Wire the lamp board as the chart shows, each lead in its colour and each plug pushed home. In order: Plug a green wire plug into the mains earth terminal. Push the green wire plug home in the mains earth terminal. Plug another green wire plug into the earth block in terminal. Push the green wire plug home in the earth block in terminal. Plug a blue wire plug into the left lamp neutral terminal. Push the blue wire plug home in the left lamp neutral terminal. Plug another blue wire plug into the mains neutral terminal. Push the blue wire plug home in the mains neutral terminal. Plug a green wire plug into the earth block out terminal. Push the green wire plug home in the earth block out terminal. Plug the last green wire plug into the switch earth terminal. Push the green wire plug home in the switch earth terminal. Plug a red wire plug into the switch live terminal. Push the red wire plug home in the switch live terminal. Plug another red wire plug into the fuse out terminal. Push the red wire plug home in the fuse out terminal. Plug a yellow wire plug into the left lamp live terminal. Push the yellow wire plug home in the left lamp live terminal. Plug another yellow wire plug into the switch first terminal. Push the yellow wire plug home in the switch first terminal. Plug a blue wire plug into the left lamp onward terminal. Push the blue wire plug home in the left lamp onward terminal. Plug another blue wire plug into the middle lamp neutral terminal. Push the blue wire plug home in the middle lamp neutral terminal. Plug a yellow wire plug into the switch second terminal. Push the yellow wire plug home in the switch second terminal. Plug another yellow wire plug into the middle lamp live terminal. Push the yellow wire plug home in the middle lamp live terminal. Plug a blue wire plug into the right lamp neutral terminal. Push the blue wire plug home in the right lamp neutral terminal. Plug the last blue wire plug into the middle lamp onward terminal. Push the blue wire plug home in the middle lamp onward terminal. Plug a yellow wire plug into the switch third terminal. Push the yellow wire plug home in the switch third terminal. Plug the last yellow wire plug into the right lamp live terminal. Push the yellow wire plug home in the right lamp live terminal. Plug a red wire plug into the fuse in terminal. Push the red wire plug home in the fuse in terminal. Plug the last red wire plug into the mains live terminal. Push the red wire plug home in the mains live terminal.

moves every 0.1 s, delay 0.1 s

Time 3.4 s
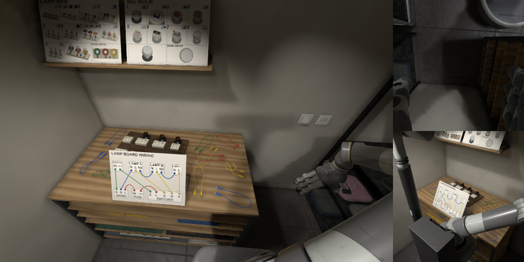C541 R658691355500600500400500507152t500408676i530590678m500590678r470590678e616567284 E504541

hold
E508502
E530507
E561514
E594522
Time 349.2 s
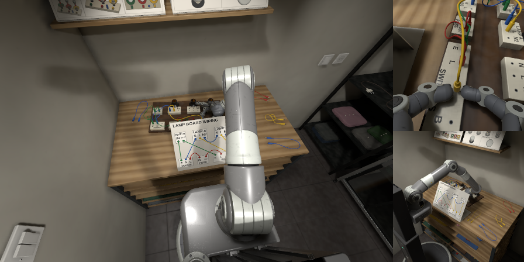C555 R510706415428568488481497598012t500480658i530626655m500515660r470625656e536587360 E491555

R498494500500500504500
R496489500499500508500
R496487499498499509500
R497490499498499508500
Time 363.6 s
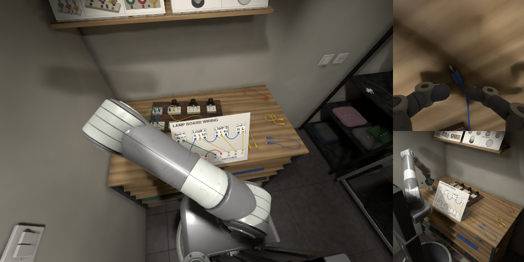C555 R412710366496599513412491546020t500476659i530624657m500520660r470624658e457571301 E491555

R501492501496545501500
R500492500496545501500
R500491500497546502500
R499491500498546502500
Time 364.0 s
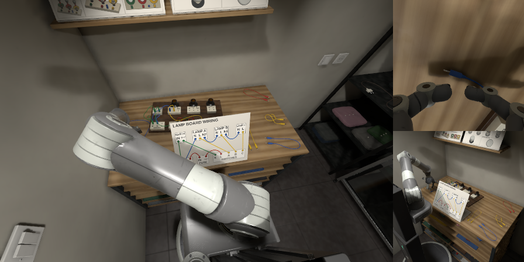C555 R413706366502600507472494596018t500478658i530624657m500520660r470624658e452577293 E491555

R500492501498546502500e491512489
R500494502498546500500
R499499502498546496500
R499503502497546493500
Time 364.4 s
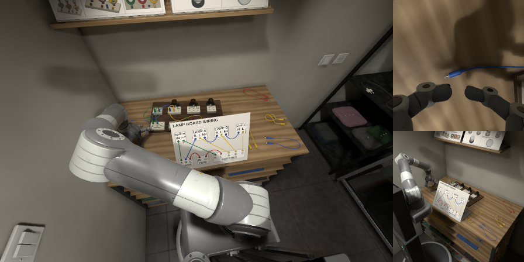C555 R413703366504600502534497594018t500478658i530624657m500520660r470624658e448581290 E491555

R499504502496545492500
R500504502495545493500
R500504502493546495500e498527519
R501504502492546496500
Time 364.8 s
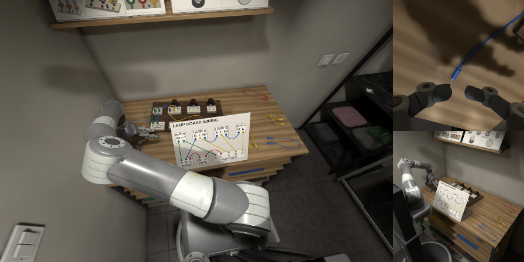C555 R412704366513599489587494549018t500478658i530624657m500520660r470624658e445594292 E491555

R500504502492546498500
R501504502493540499500
R501502502495522500500
hold
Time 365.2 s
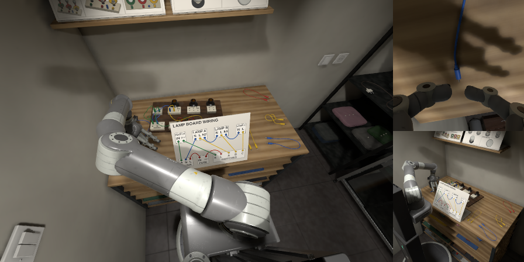C555 R412706366503596472599493487018t500478658i530624657m500520660r470624658e446602302 E491555

hold
hold
hold
R501509499500491500500
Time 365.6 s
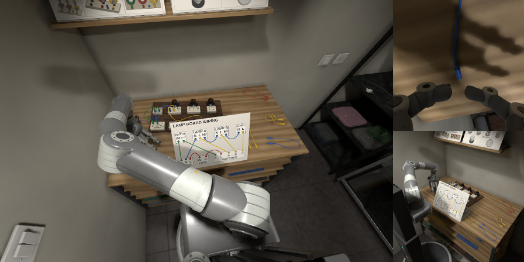C555 R412706366503596472599493487018t500478658i530624657m500520660r470624658e446602302 E491555

R500519498500482500500
R500524498500483500500
R501522499501487500500
R502519499501493500500
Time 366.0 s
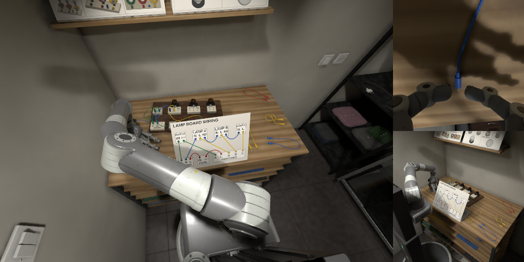C555 R412714366509596473599493509018t500478658i530624657m500520660r470624658e446606304 E491555

R500516499
R500510500
hold
Rt500499502
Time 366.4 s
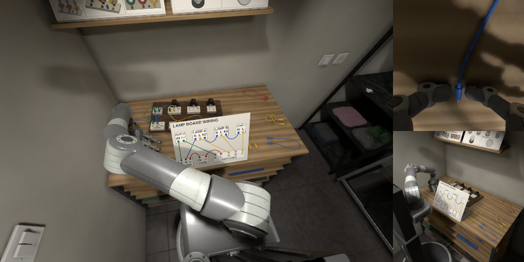C555 R412719366510596474599493513017t500479656i530624657m500520660r470624658e445610305 E491555

hold
Rt500501502m500496500
Rt500503501m500495500
Rt500503501
Rt500503501m500495500
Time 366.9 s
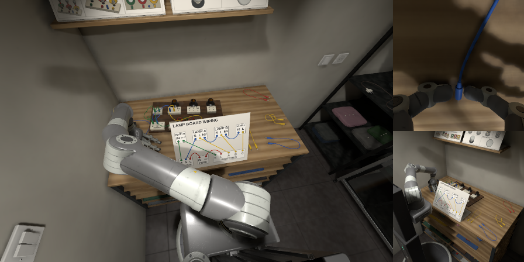C555 R412719366510596474599494513014t500480657i530624657m500517660r470624658e445610304 E491555

Rt500503501m500495500
Rt500503501m500495500
Rt500503501m500501500
Rt500502498i500498502m500494496r500499500
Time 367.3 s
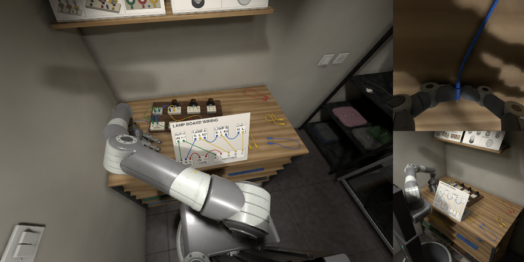C555 R412719366510596474599494513006t500483657i530624657m500512660r470624658e445610304 E491555

Rt500504497i500493506m500490494r500496503
Rt500501499m500493497r500496504
Rt500502500m500493498
Rt500503499i500495504m500493497r500501499
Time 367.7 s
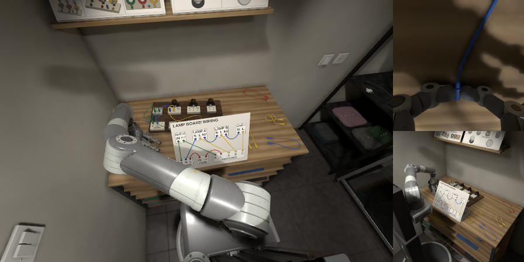C555 R412719366510596474599493513005t500483656i530620661m500511659r470617664e445610304 E491555

Rt500504499i500495504m500492497
Rt500505498i500495504m500491496r500497502
Rt500506498m500491495r500496503
Ri500507494m500490495r500508493
Ri500511490
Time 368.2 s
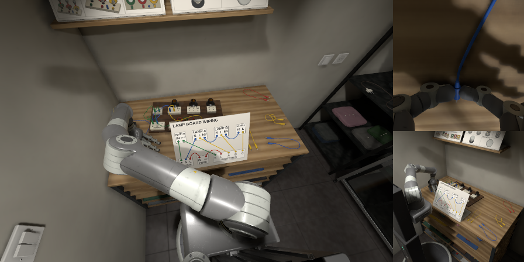C555 R412719366510596474599493513004t500483657i530618663m500511660r470616664e445610304 E491555

hold
Rr500505496
Ri500501500
Ri500498502
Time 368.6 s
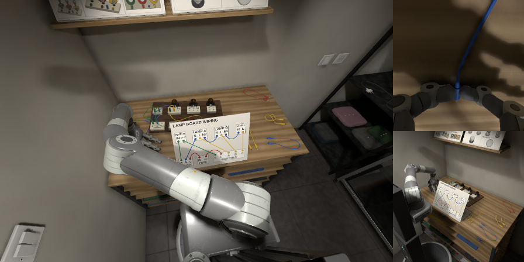C555 R412719366510596474599493513004t500483657i530628654m500511660r470626656e445610304 E491555

hold
hold
hold
hold
R501491500t500505498e499497497
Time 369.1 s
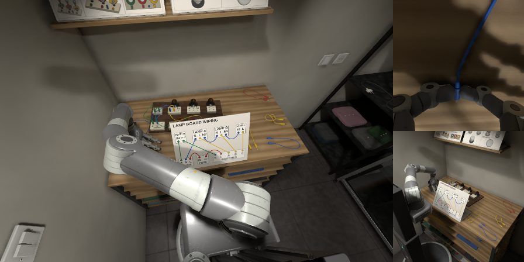C555 R412719366510596474599493513004t500483657i530625657m500511660r470626655e445610304 E491555

R501478500e499489494
R501468500502498501500
R502463500503496502500
R503455500501498505500
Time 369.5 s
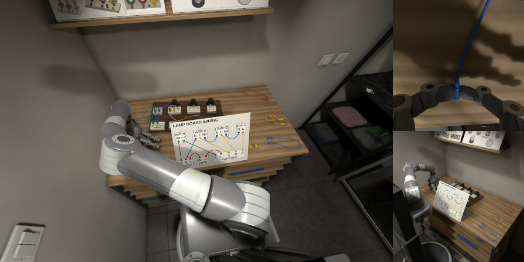C555 R413709366509597476599494515004t500483657i530625657m500510660r470626656e445601300 E491555

R505449502499501508500
R506445502497502510500
R506444502496502511500e516458500
R504444502497501511500
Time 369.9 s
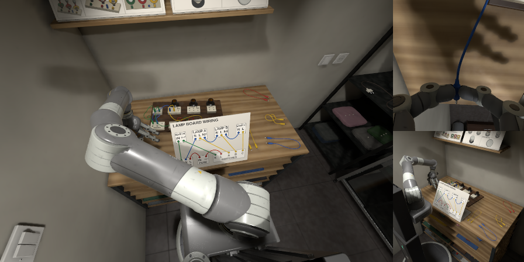C555 R414686366496597475599508514004t500483658i530625657m500510660r470626656e451581298 E491555

R503444501498499512500
R505444500499498512500
R507444501500497512500
R506445502501496513500
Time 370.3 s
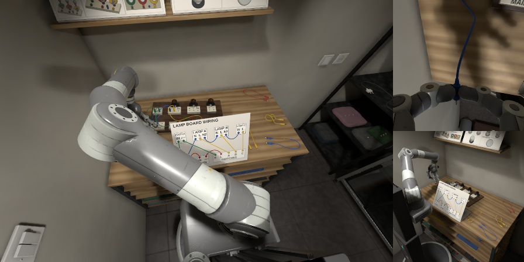C555 R416665367480594473596524514004t500483658i530625657m500510660r470626656e458567297 E491555

R504446503501495513500e526469497
R504446502502495512500e526473495
R504447502504494512500e528472494
R505452502505493511500e526475496
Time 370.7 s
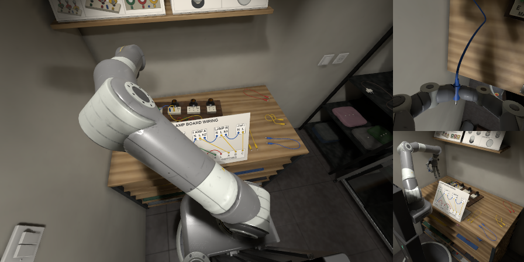C555 R417640368464590474588542521004t500483658i530625657m500510660r470626656e470552294 E491555

R507461504505492510500e522482499
R508482511504493506500
R510502518504494503500
R510513520503494501500
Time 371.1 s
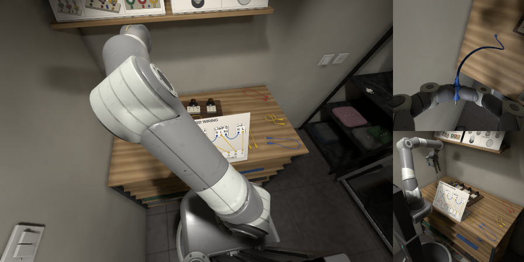C555 R420624370454586476579551534004t500483658i530625657m500510660r470626656e479544294 E491555

R510516518503493500500
R509515516503493501500
R508514516504493501500
R508513515504493501500
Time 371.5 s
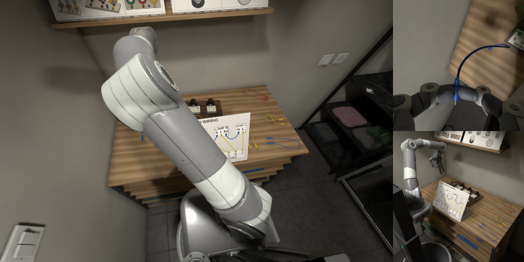C555 R425631379456586476573550546004t500483658i530625657m500510660r470626656e479549304 E491555

R507512514503493502500
R508512513503492502500
R508512513504492502500
R508512513504492503500
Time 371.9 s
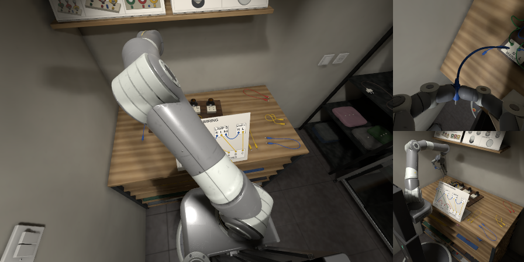C555 R428636385457587475566550556004t500483658i530625657m500510660r470626656e479551309 E491555

R507512512504492503500
R507512512504492503500
R507511512504492503500
R508510511503492503500
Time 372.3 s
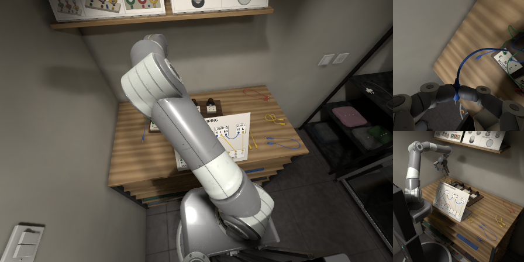C555 R431642390456586474556549567004t500483658i530625657m500510660r470626656e480554315 E491555

R508510511503492503500
R507510511504492504500
R507510511504492504500
R507509511504492504500
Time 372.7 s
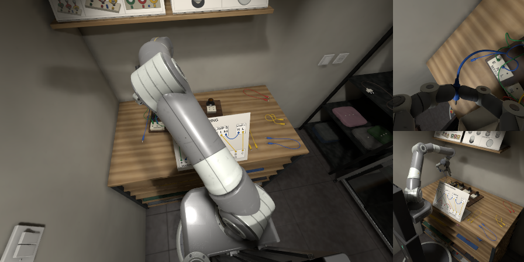C555 R434647396455585473543547577004t500483658i530625657m500510660r470626656e483558323 E491555

R507509511504492504500
R508509511504492504500
R508509511504493505500
R508509512504493505500
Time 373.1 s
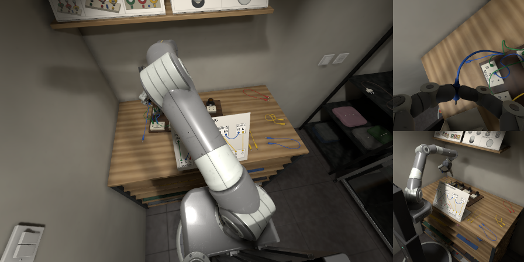C555 R437650400454584472531545584004t500483658i530625657m500510660r470626656e485561327 E491555

R507509512504493505500
R507509512504493505500e504509512
R508509511505493505500
R508508511505493505500
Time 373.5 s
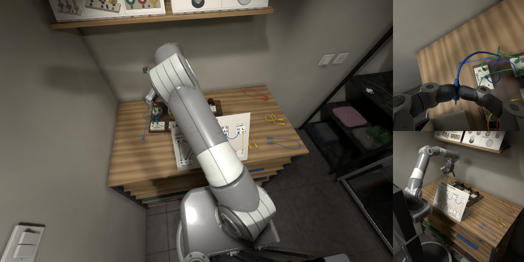C555 R440655406450582471518542589004t500483658i530625657m500510660r470626656e487565333 E491555

R508508510504494505500
R508509511504494505500
R508509511505494506500
R508509511505495506500
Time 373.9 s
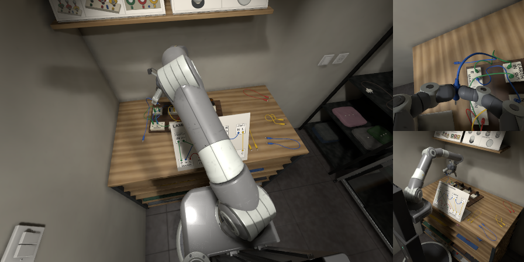C555 R444659411446580472503536593004t500483658i530625657m500510660r470626656e492569339 E491555

R508509511504495505500
R508508512504495505500
R508509512505495505500
R510509512505496505500
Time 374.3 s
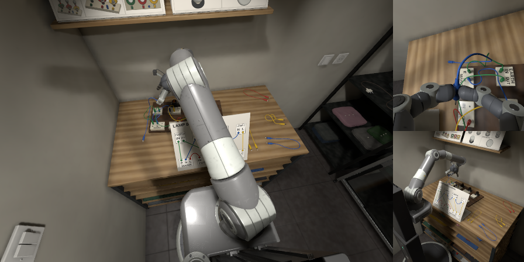C555 R446663416443577472494530595004t500483658i530625657m500510660r470626656e495572343 E491555

R510508511505496506500
R509509511505496506500
R508509512504496505500
R508509513504497505500
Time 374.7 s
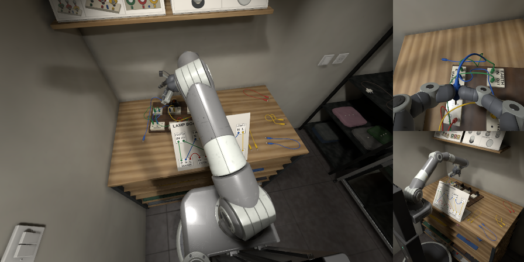C555 R451667421438574474484521596004t500483658i530625657m500510660r470626656e501578349 E491555

R508509513505498505500
R509510512505498505500
R509511512505498505500
R509512513504498505500
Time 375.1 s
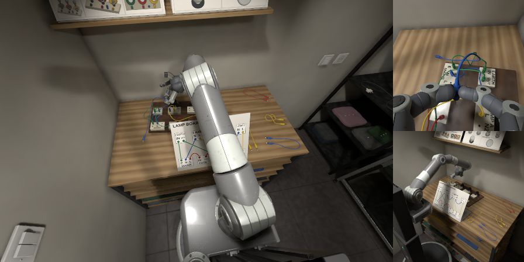C555 R454671427434571476479513597004t500483658i530625657m500510660r470626656e506584354 E491555

R508512512504499505500
R509512512504499505500
R510513512504500505500
R510516513504500504500
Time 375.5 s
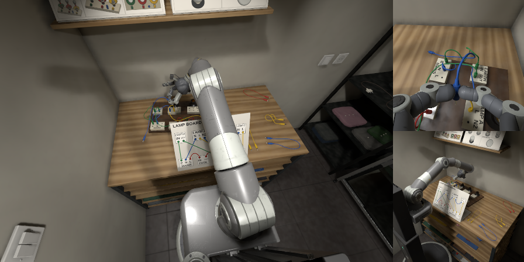C555 R457676432430567478476506597004t500483658i530625657m500510660r470626656e510589357 E491555

R509518513504502504500
R507521510502513504500e501499500
R506523508501523503500
R506527506501522502500
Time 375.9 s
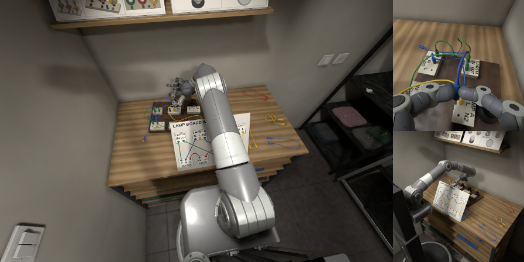C555 R461685438423563490487500599004t500483658i530625657m500510660r470626656e512591358 E491555

R506532506500516501500
R505533505500509500500
R502527502
R500514499
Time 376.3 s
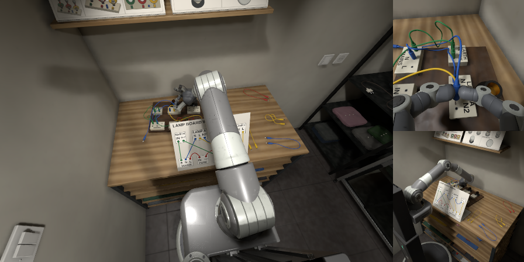C555 R463697441422562505507500600004t500483658i530625657m500510660r470626656e513593359 E491555

hold
R500500500
hold
hold
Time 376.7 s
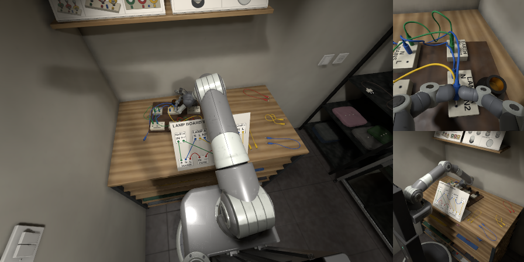C555 R463701441422562506507500600004t500483658i530625657m500510660r470626656e513596360 E491555

hold
R503506500500500511500
R505512501501500521500
R506512502501500516500
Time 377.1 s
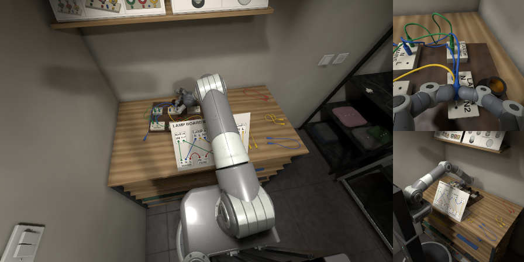C555 R464701441418557506507500600004t500483658i530625657m500510660r470626656e516598362 E491555

R501506501
R498503499
hold
hold
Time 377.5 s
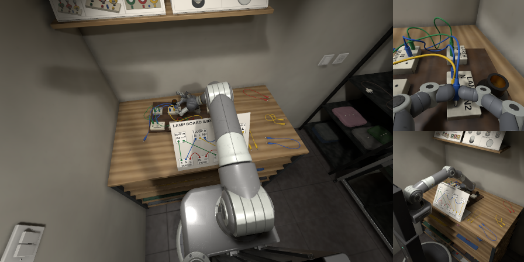C555 R464704442411545506507500600004t500482658i530625657m500510660r470626656e523607364 E491555

hold
hold
hold
hold
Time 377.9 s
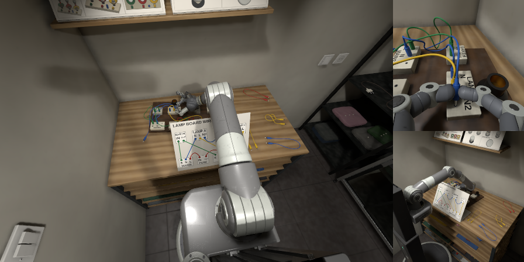C555 R464704441411545506507500600004t500482658i530625657m500510660r470626656e522607364 E491555

hold
hold
hold
hold
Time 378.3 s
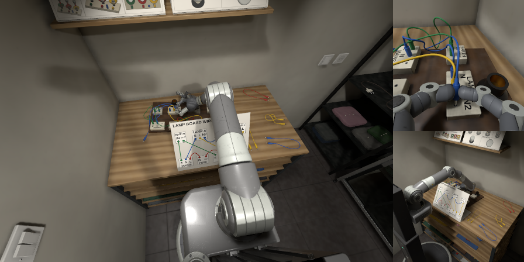C555 R464704441411545506507500600004t500482658i530625657m500510660r470626656e522607364 E491555

hold
R502502500
R503503500
R504503499500500496500
R504502499499500492500
